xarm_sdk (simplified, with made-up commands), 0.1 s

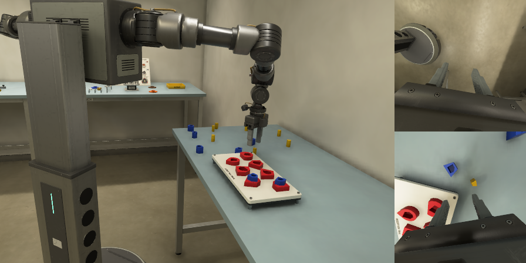R 409 -562 934, 0 0 -100, 94 -34 0, 55. L 344 480 1005, 0 0 -100, 84 54 0, 56. Base. Camera -783 -839 1357, 86 40 -31, 43 -90 4
right.set_servo_cartesian([409.3, -562.1, 934.0, -179.8, -0.2, 70.0])
right.set_gripper_position(424)
left.set_servo_cartesian([343.9, 479.6, 1004.7, -179.9, -0.3, 122.6])
left.set_gripper_position(431)
base.move(0.0, 0.0, 0.0)

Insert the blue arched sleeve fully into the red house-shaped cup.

right.set_servo_cartesian([467.8, -546.3, 930.8, -179.8, -0.2, 71.0])
left.set_servo_cartesian([344.4, 479.7, 1005.0, -180.0, -0.3, 122.6])
